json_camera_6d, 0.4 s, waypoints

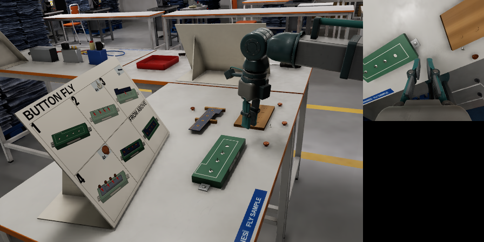R 198 2 868, 2 86 50, 79 -32 53, 15. Base. Camera 468, -8 -90 -44
{"arm": {"position": [0.198, 0.002, 0.868], "rotation": [-0.618, -0.384, 0.686, 0.786, -0.324, 0.526], "gripper": 0.015}, "base": [0.000, 0.000, 0.000]}

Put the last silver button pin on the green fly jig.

{"arm": {"position": [0.282, -0.023, 0.948], "rotation": [-0.864, -0.163, 0.476, 0.497, -0.418, 0.760], "gripper": 0.014}, "base": [0.000, 0.000, 0.000]}
